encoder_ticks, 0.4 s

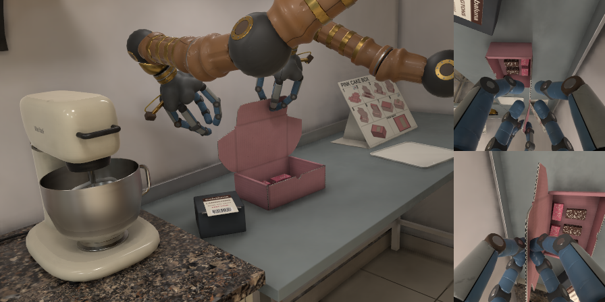R joints -48 33 33 92 -26 -96 -121, 767 12 1128, 40 -4 -92, -57 77 -28, 3, tips 0 -12 177, 11 1 175, 1 11 176, -11 -1 175. L joints 35 53 -51 58 73 -95 -131, 806 250 1112, -6 -57 -82, 76 50 -41, 32, tips 0 26 179, 25 0 179, 0 -26 179, -25 0 179. Torso joints 606. Base. Camera -85 955 1351, 73 -63 -27, -67 -74 -8
1498,2418,2428,3100,1753,956,671,3,0,-12,177,11,1,175,1,11,176,-11,-1,175,2448,2648,1473,2714,2882,967,559,32,0,26,179,25,0,179,0,-26,179,-25,0,179,606,0,0,2048

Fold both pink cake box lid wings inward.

1488,2397,2422,3118,1749,980,683,0,0,7,164,-14,0,158,0,-16,157,13,2,158,2448,2648,1473,2712,2882,968,558,32,0,26,179,26,0,179,0,-25,179,-26,0,179,606,0,0,2048
